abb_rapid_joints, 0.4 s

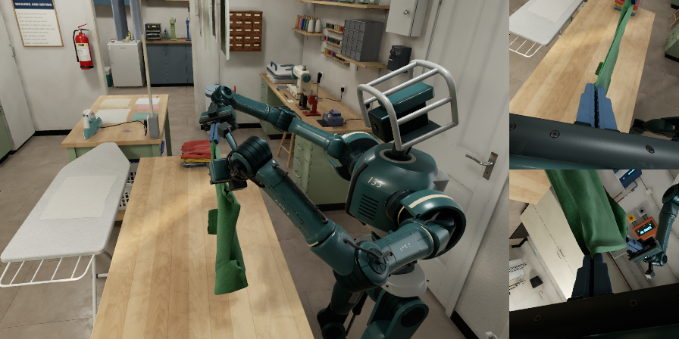R joints 106 48 -79 71 143 -71 151, 558 -167 1376, 20 89 -41, -88 35 33, 2. L joints 98 31 -54 70 110 -86 -31, 555 95 1379, 20 -75 -63, -97 -22 -4, 2. Torso joints 494. Base. Camera 622 845 1790, -17 -87 -46, -98 18 2
T_ROB_R: MoveAbsJ [106.0,48.4,-79.2,71.4,143.4,-70.5,151.3], vmax, fine, tool0;
T_ROB_R: g_MoveTo 2.5;
T_ROB_L: MoveAbsJ [97.9,31.4,-53.7,69.8,110.2,-86.1,-31.2], vmax, fine, tool0;
T_ROB_L: g_MoveTo 2.5;
Set_torso [493.6];
Set_base [0.0,0.0,0.0];

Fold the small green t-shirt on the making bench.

T_ROB_R: MoveAbsJ [105.2,43.0,-79.2,62.0,135.7,-62.9,147.5], vmax, fine, tool0;
T_ROB_R: g_MoveTo 0.0;
T_ROB_L: MoveAbsJ [97.0,26.8,-54.6,62.5,100.8,-74.3,-31.2], vmax, fine, tool0;
T_ROB_L: g_MoveTo 0.1;
Set_base [0.0,0.1,0.0];
